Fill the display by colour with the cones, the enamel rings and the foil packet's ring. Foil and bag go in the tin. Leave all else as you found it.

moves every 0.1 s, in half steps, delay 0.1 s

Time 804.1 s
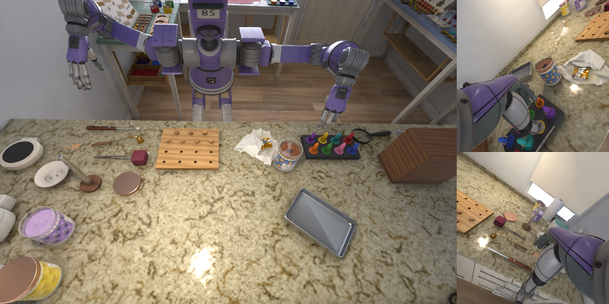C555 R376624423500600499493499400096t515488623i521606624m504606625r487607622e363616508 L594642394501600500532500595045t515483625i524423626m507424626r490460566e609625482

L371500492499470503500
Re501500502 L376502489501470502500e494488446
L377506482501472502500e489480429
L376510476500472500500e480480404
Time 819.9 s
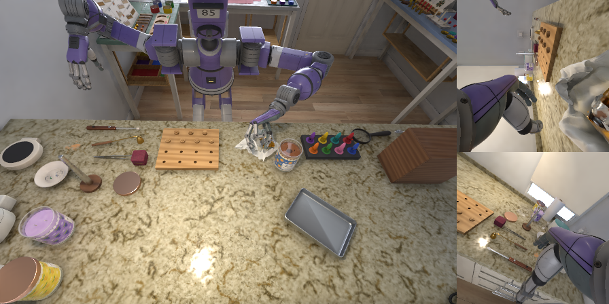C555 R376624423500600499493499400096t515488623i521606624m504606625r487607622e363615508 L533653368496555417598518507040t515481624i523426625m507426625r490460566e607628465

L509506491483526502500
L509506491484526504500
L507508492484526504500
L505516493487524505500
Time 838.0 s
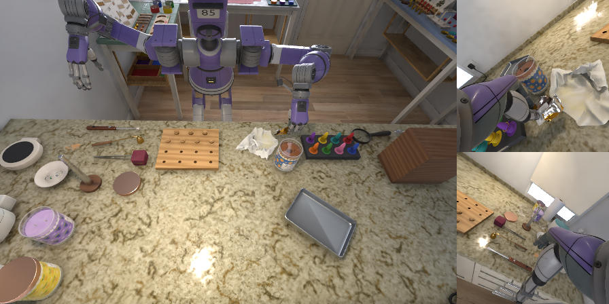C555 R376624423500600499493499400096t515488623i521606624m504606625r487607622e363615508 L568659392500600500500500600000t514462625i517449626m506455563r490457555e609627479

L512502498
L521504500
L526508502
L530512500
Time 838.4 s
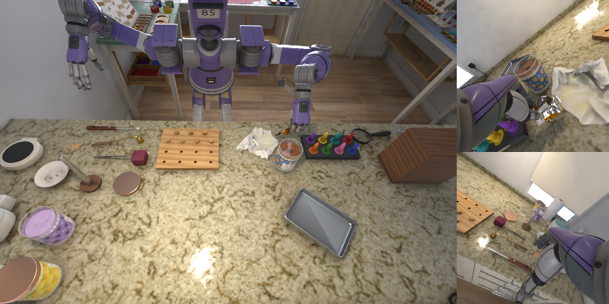C555 R376624423500600499493499400096t515488623i521606624m504606625r487607622e363615508 L571659392500600500500500600000t514462625i517449626m506455563r490457555e609627480

L529514498
L522510499501498493500
L514506501500496484500
L501498502499496478500
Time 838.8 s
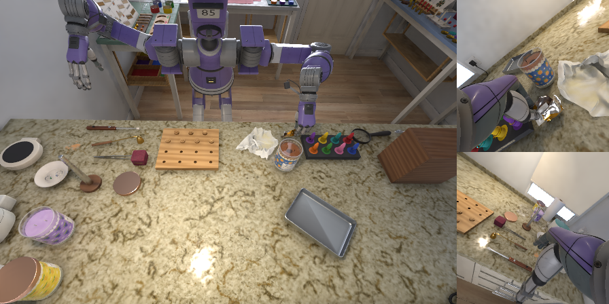C555 R376624423500600499493499400096t515488623i521606624m504606625r487607622e363615508 L577662392502600500499500600000t514462625i517449626m506455563r490457555e609627483

L494492501500496475500
L489488501501496472500
L489488501502494470500
Re500500500 L489490501503494467500e493498449
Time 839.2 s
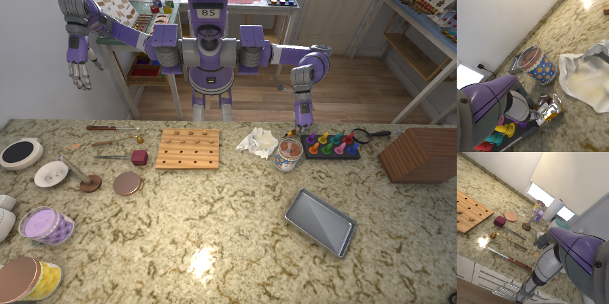C555 R376624423500600499493499400096t515488623i521606624m504606625r487607622e363615508 L577660393520598501496500600000t514462625i517449626m506455563r490457555e609627478

L487492500502494465500
L486492499501494463500
L484496500504494464500
L484496500505494463500
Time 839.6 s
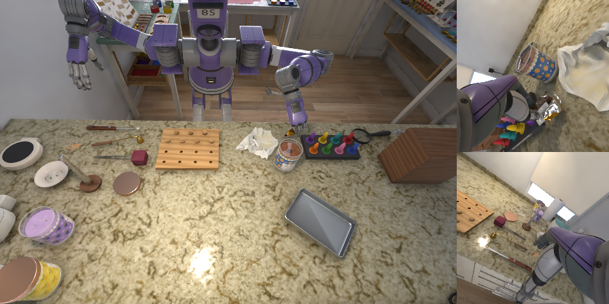C555 R376624423500600499493499400096t515488623i521606624m504606625r487607622e363615508 L575658393543590503492501600000t514462625i517449626m506455563r490457555e607627467

L484498500504494466500
L483500498505494468500e475498436
L483500498504494469500e474466443
Re501498502 L485500497505494470500e472432452
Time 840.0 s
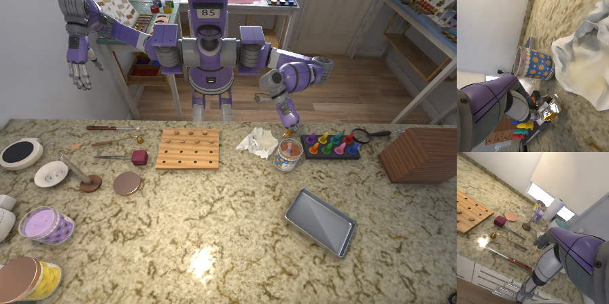C555 R376624423500600499493499400096t515488623i521606624m504606625r487607622e363616508 L573657393564576508488500599000t514462625i517449626m506455563r490457555e602628453

L487500498504494473500e466414457
L490500498505496475500e464420462
L493500499503496480500e465440469
L496502500503496489500
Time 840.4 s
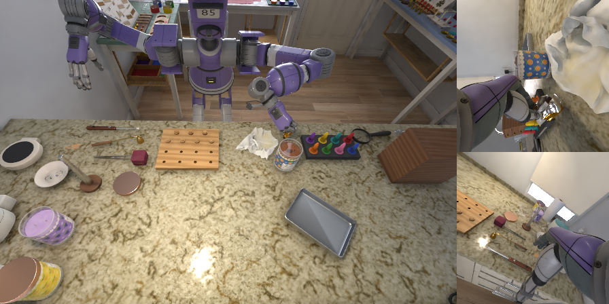C555 R376624423500600499493499400096t515488623i521606624m504606625r487607622e363615508 L570656392578562512484501599000t514462625i517449626m506455563r490457555e596613443

Le488488490
hold
hold
L500498500
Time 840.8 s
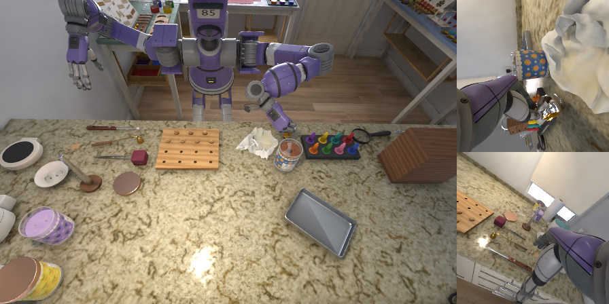C555 R376624423500600499493499400096t515488623i521606624m504606625r487607622e363615508 L570656392581557514482501598000t514462625i517449626m506455563r490457555e593608441

L498482501
L496462500e498474508
L481450494499496507500e484460500
L462450484497488515500e471458484
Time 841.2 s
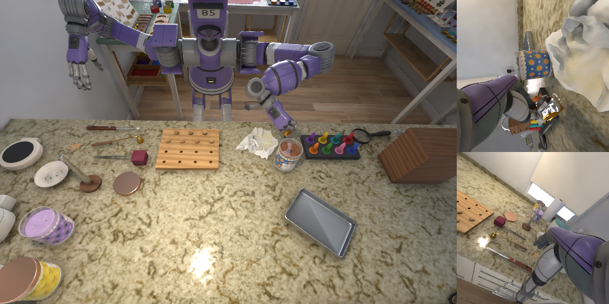C555 R376624423500600499493499400096t515488623i521606624m504606625r487607622e363615508 L570653393581558514483500598000t514462625i517449626m506455563r490457555e592606442

L442456472494482526500e459464470
L428464463492478532500e452472460
L425472456488476533500e449482455
L428480450487474534500e450490457
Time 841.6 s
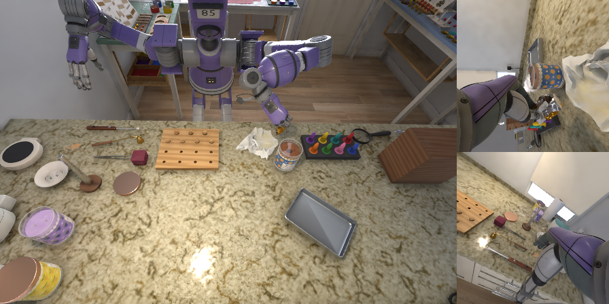C555 R376624423500600499493499400096t515488623i521606624m504606625r487607622e363615508 L558644388568571520471500596000t514462625i517449626m506455563r490457555e584598436

L432484445485474535500e455494463
L437486445484476534500
L443490449481476533500
L446494450479474534500
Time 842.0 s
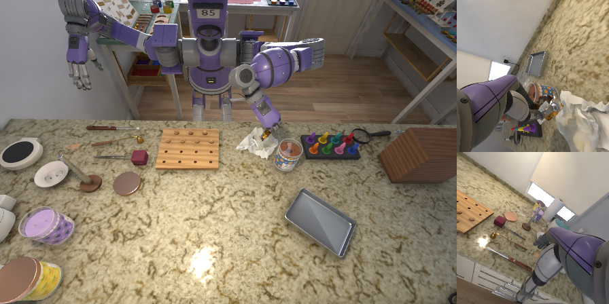C555 R376624423500600499493499400096t515488623i521606624m504606625r487607622e363615508 L542640377544587523453500588000t514462625i517449626m506455563r490457555e574597428

L450498449478474532500
L448502446478474530500
L450506445476476527500
L452508440474476528500e468510478
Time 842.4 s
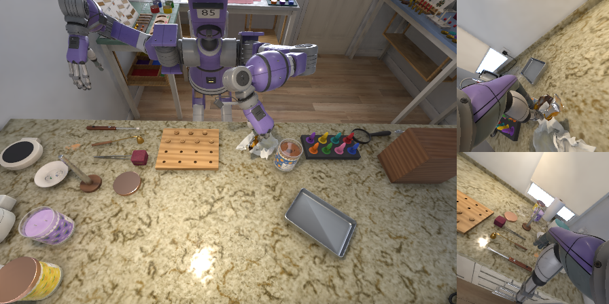C555 R376624423500600499493499400096t515488623i521606624m504606625r487607622e363615508 L530640365518597515437500578000t514462625i517449626m506455563r490457555e567599422

L455510438471476527500e472512481
L460516438470474525500e474518482
L464524433470474525500e473526478
L466532428469476523500e470528478
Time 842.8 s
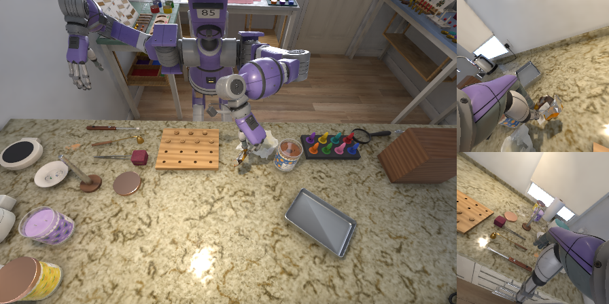C555 R376624423500600499493499400096t515488623i521606624m504606625r487607622e363615508 L520642352498600497424500564000t514462625i517449626m506455563r490457555e560602417

L469542433471478518500
L474550439473480517500
L484556457477484512500
L493558474482488509500
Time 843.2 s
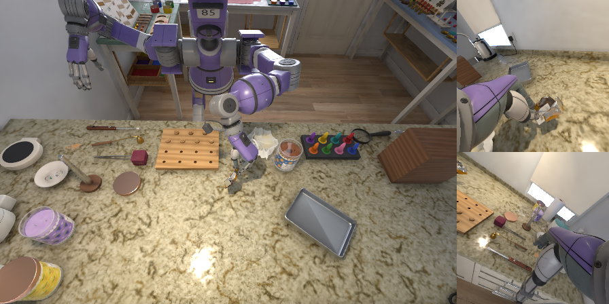C555 R376624423500600499493499400096t515488623i521606624m504606625r487607622e363615508 L513651337485596476414500551000t514462625i517449626m506455563r490457555e554609412

L499548489489492506500
L501534497495496503500
L501522502487500505500
L504514503478500510500e535508511
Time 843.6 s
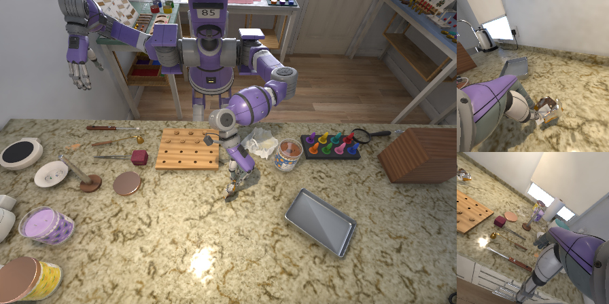C555 R376624423500600499493499400096t515488623i521606624m504606625r487607622e363615508 L512660333483593466411499545000t514462625i517449626m506455563r490457555e553616411

L505510504474500514500
L505508504472500515500
L505512504472500515500
L504514503472500515500
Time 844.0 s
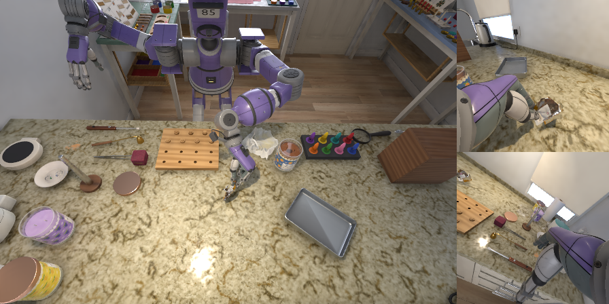C555 R376624423500600499493499400096t515488623i521606624m504606625r487607622e363615509 L512662333475583450411500545000t513462625i517449626m506455563r490457555e561618413

L502512504471500513500
L502512504471500513500
L499510503474500514500
L502512504475500513500e522544511
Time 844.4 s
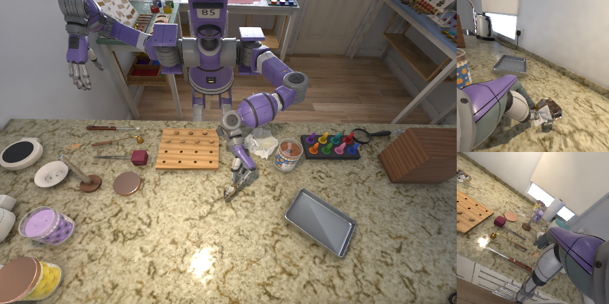C555 R376624423500600499493499400096t515488623i521606624m504606625r487607622e363615509 L512664333467568434411500545000t513462625i517449626m506455563r490457555e568624416

L499510503477502512500e520554512
L501508502479500511500e516554512
L501502502482500509500e510544510
L503502501488500507500
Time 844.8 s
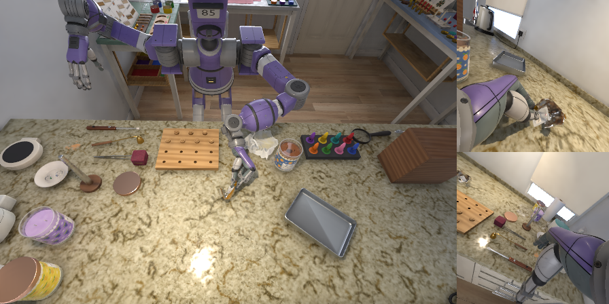C555 R376624423500600499493499400096t515488623i521606624m504606625r487607622e363615508 L512666333461553424411500545000t513462625i517449626m506455563r490457555e571634418

hold
hold
hold
hold
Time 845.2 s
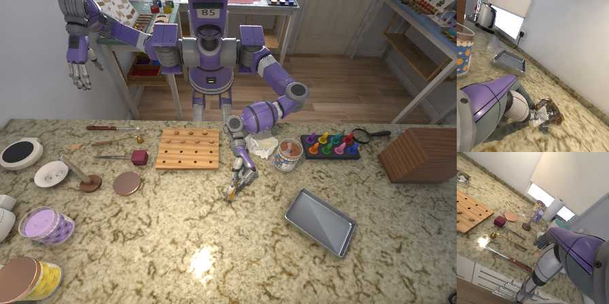C555 R376624423500600499493499400096t515488623i521606624m504606625r487607622e363615509 L512666333460547422411499545000t513462625i517449626m506455563r490457555e573638419

hold
hold
hold
hold
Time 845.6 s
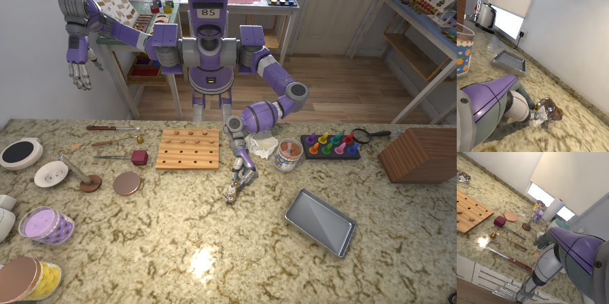C555 R376624423500600499493499400096t515488623i521606624m504606625r487607622e363615509 L512666333460547422411499545000t513462625i517449626m506455563r490457555e573638419

hold
hold
hold
hold
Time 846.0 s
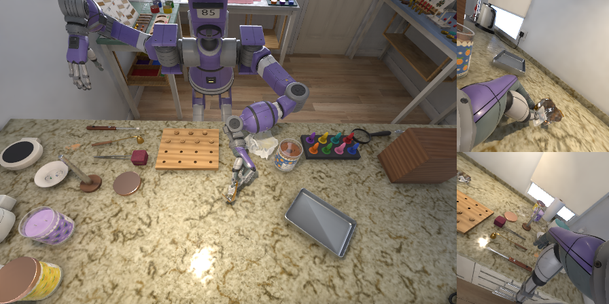C555 R376624423500600499493499400096t515488623i521606624m504606625r487607622e363615509 L512666333460547422411499545000t513462625i517449626m506455563r490457555e572638419

hold
hold
hold
hold
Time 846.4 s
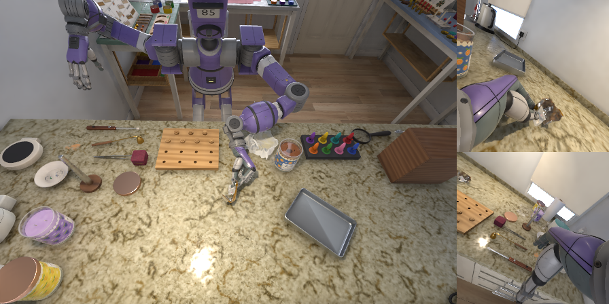C555 R376624423500600499493499400096t515488623i521606624m504606625r487607622e363615509 L512666333460547422411499545000t513462625i517449626m506455563r490457555e572638419

hold
hold
hold
hold
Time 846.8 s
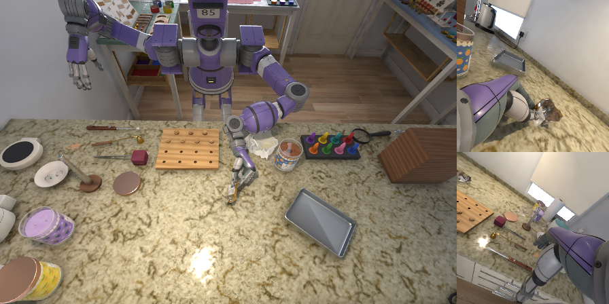C555 R376624423500600499493499400096t515488623i521606624m504606625r487607622e363615509 L512666333460547422411499545000t513462625i517449626m506455563r490457555e572638419

hold
hold
hold
hold
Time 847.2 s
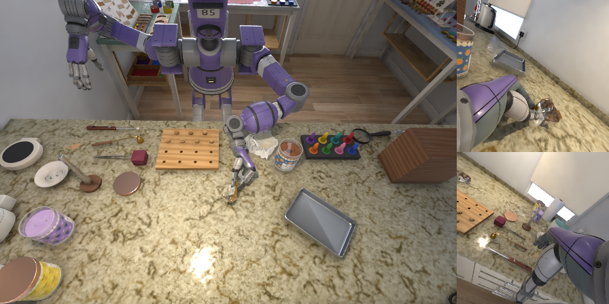C555 R376624423500600499493499400096t515488623i521606624m504606625r487607622e363615509 L512666333460547422411499545000t513462625i517449626m506455563r490457555e572638419

hold
hold
hold
hold
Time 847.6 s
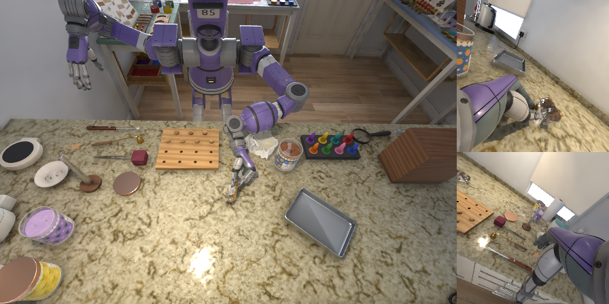C555 R376624423500600499493499400096t515488623i521606624m504606625r487607622e363615509 L512666333460547422411499545000t513462625i517449626m506455563r490457555e572638419

hold
hold
hold
hold
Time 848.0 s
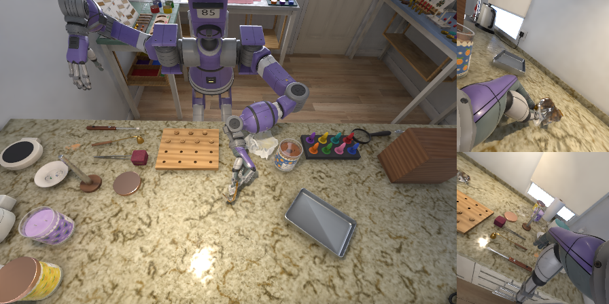C555 R376624423500600499493499400096t515488623i521606624m504606625r487607622e363615509 L512666333460547422411499545000t513462625i517449626m506455563r490457555e572638419

hold
hold
hold
L502500499507502496500e501508502
